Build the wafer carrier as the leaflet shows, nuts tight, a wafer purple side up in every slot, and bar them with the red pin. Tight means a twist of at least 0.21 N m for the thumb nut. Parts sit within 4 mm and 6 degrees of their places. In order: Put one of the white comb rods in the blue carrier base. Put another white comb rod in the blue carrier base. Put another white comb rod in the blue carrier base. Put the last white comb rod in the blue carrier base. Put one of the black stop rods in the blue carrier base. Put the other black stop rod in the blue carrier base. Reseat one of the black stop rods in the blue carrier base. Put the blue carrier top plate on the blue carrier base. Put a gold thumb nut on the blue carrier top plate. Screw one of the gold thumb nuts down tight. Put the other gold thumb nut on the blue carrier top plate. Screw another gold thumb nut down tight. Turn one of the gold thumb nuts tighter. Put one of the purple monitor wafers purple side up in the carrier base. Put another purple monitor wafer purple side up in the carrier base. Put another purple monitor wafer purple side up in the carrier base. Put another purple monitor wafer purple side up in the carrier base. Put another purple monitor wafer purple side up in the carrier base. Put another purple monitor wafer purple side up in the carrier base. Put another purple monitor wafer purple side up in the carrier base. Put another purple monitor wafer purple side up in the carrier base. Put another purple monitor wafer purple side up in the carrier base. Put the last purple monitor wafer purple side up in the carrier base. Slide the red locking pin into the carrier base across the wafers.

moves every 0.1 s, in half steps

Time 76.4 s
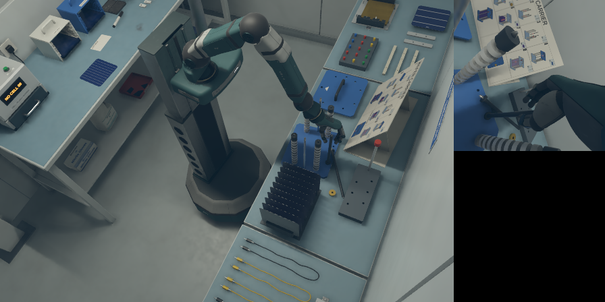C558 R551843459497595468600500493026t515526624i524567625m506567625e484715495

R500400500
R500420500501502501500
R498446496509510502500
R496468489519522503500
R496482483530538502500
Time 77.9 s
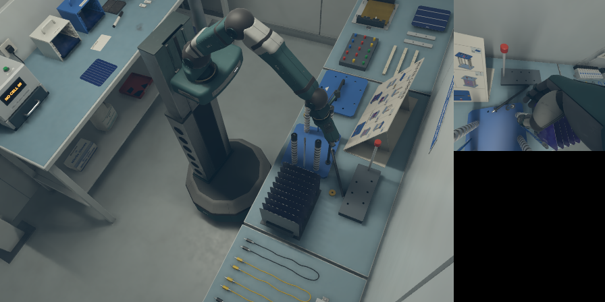C558 R546821452500589546532544416026t515526624i524567625m506567625e475709490

R485496481525570514500
R485496481522570517500
R486498482519570517500
R485498484518568519500
R484496485515570522500
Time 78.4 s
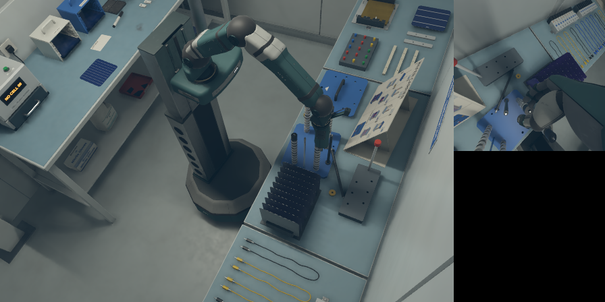C558 R543820448522580556472560425026t515526624i524567625m506567625e476713486

R485494487514570523500
R487496488510570525500
R489494488507568528500
R488494489506568529500
R489494488503566532500
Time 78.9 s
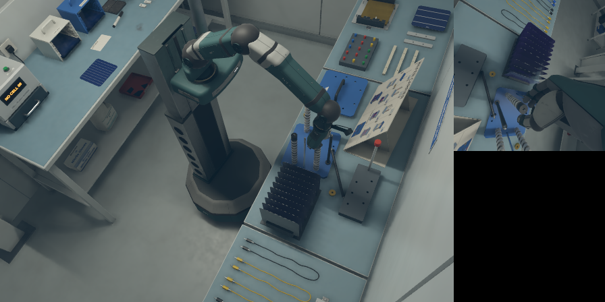C558 R539819444535582545423553464026t515526624i524567625m506567625e479718482

R489496488501562533500
R491500489499552528500
R492502491498536520500
R494502495498520511500
R497502497
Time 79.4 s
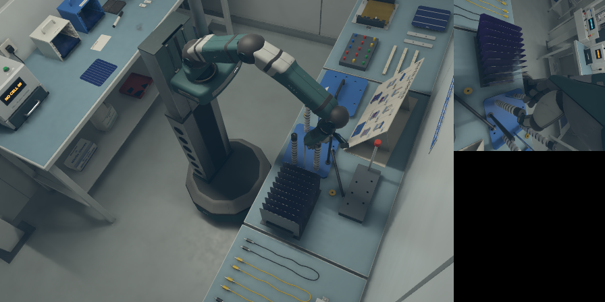C558 R537819441533589531406534499026t515526624i524567625m506567625e482725479

hold
hold
B504500501
R500500500500500500500 B517500505
B533500510
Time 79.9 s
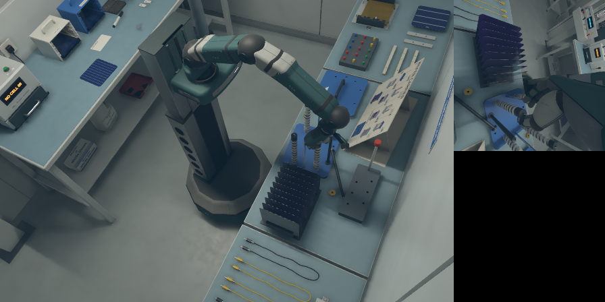C558 R538818440533590530406534500026t515526624i524567625m506567625e485726478

B544501515
B546501516
B540501514
B526500508
hold
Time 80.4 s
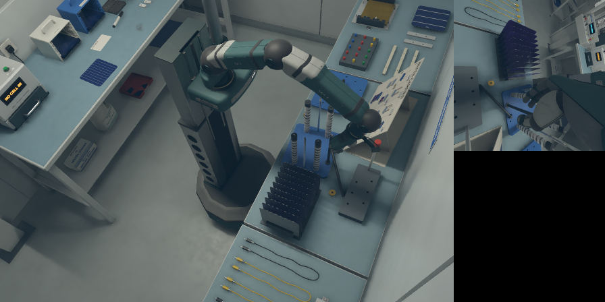C558 R561819434531590532406534495026t515526624i524567625m506567625e504726470

hold
hold
hold
hold
hold
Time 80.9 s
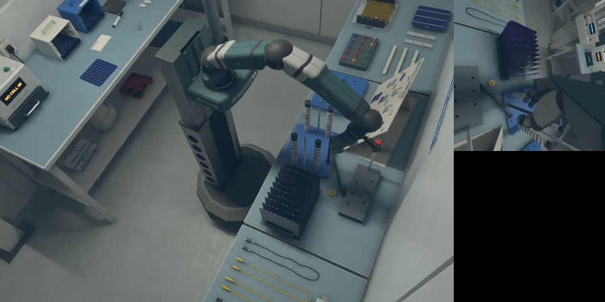C558 R561819434531590532406534495026t515526624i524567625m506567625e504726470

hold
hold
hold
R500514500t500502500i500498500m500498500
R499530501t500503500
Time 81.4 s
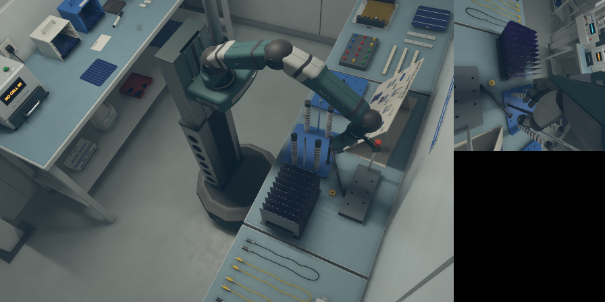C558 R560820434531590532406534495025t515527624i524567625m506567625e504726470

R499556501t500502500
R500580500t500503500i500499500m500498500
R500596500t500499500i500501500m500499500
R499604501t500499500i499500500
R497606503i500499500
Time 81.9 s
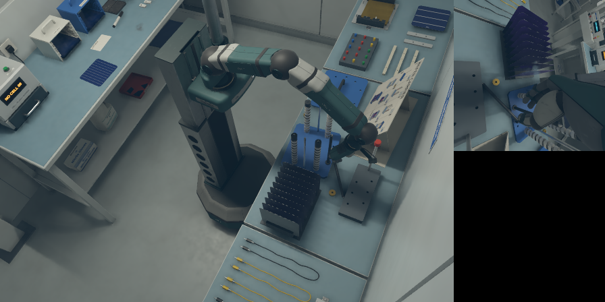C558 R560840434531590532406534495022t515529624i524566625m506565625e508737467

R497606503i500499500
R499604501
R499604501
R499602501
R499598501
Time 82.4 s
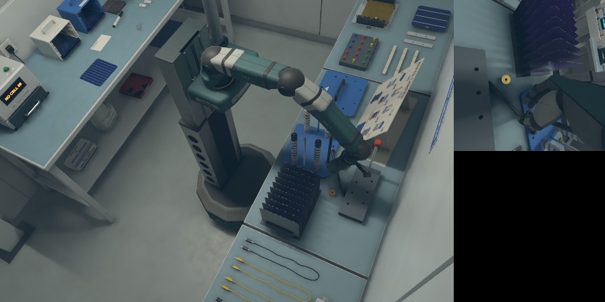C558 R560868435530590532406534495022t515528624i524565625m506565625e512756464

R499578501
R500556500
R500538500
R500530500
R500516500
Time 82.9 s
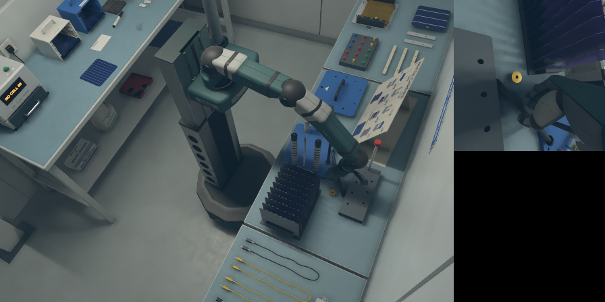C558 R560882435531590532406534495022t515528624i524565625m506565625e513769464

hold
hold
R500500500
R500504500
R500506500
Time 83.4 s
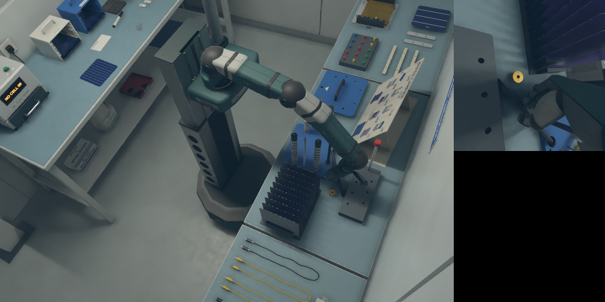C558 R560883435531590532406534495022t515528624i524565625m506565625e513770464

R500508500
R500510500
R499512501
R500510500
R500508500
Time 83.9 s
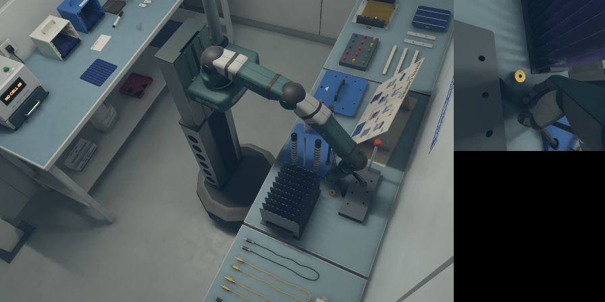C558 R560886435531590532406534495022t515528624i524565625m506565625e513773464

R499508499
R499508499
R500500500
Ri500502501
hold
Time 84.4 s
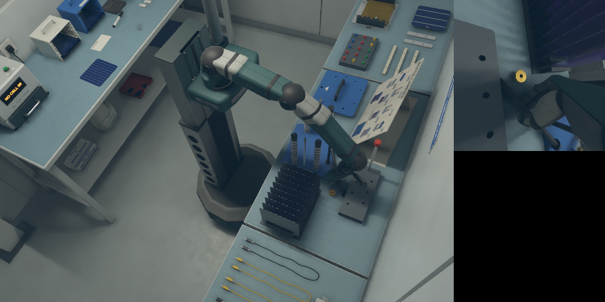C558 R560886435531590532406534495021t515528624i524564625m506565625e513773464

Ri500501500
hold
hold
Rt500504500i501497500m500497500
Rt500504499i500499500m500497499
Rt501512497i499495499m500494498
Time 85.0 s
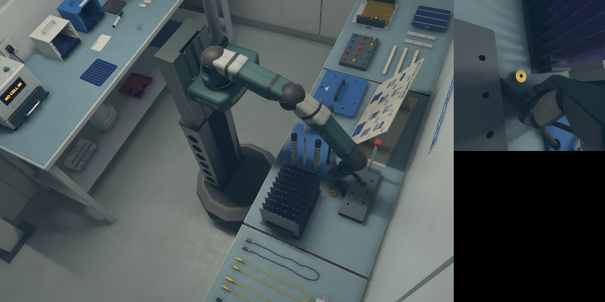C558 R559886435531590532406534495016t515532624i524563625m506562625e513773464

Rt502519494i498491497m500490496
Rt500499502i500499501m500500501
Rt500499501i501500500m500499500
Rt501507497i500496498m499496498
R500502500t501510496
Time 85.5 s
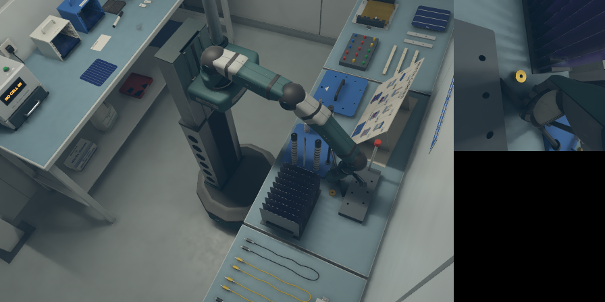C558 R559886435531590532406534495007t516537623i524560624m506559624e513773464

R500502500t500506498i499496499m500496499
Rt500504499
Rt500506498m500496499
Rt501514495i499493498m500493497
Rt502518493i499491497m499492496
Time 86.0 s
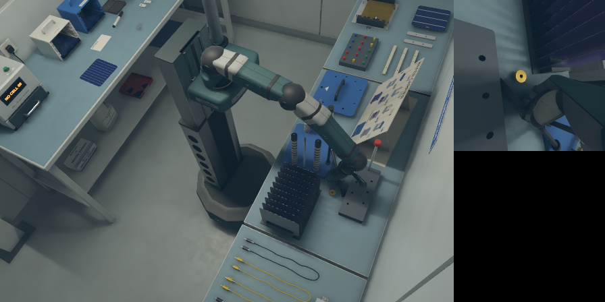C558 R559886435531590532406534495006t515537623i523559624m506558624e513773464

hold
Rm499491496
hold
Rt502518493i498491497m500491497
hold
R501496501
R500488503
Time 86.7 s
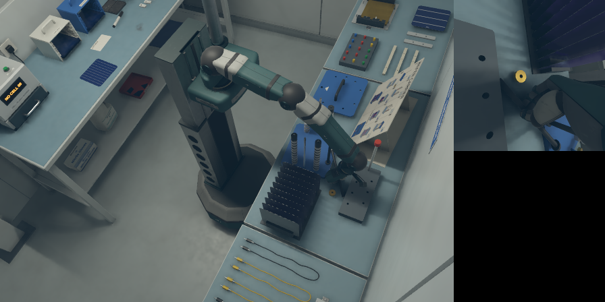C558 R559886435531590532406534495005t516538623i523558625m506557624e513773464

R500474503
R500458503
R500450503500498500500t502518493i499490496m499490495
R499452501
R499462501
